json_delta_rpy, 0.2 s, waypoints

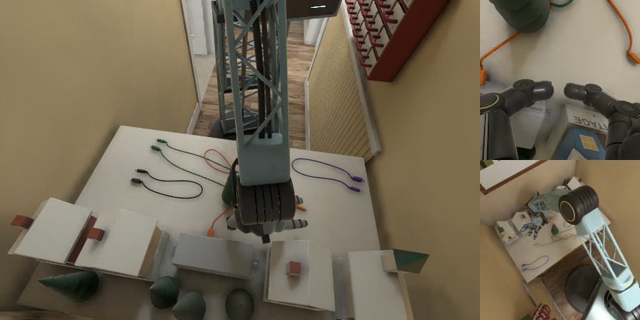R 750 -214 72, -16 9 -98, 8 99 8, 13, tips 0 -20 158, 30 123 158, 0 15 159, -30 119 162. Base. Camera 923 -321 676, -52 15 -84, 24 97 2

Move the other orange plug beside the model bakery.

{"arm": {"position": {"x": -0.1, "y": 50.6, "z": -0.3}, "rotation": {"roll": -1.6, "pitch": -4.5, "yaw": 13.8}, "grip": 0.04, "thumb": {"thumb_x": 0.0, "thumb_y": 2.5, "thumb_z": -1.0}, "index": {"index_x": 0.0, "index_y": -0.5, "index_z": 0.9}, "middle": {"middle_x": 0.0, "middle_y": -2.5, "middle_z": -1.0}, "ring": {"ring_x": 0.0, "ring_y": 3.5, "ring_z": -3.0}}, "base": {"forward": 0.1, "left": 0.0, "turn_left": 0.0}}
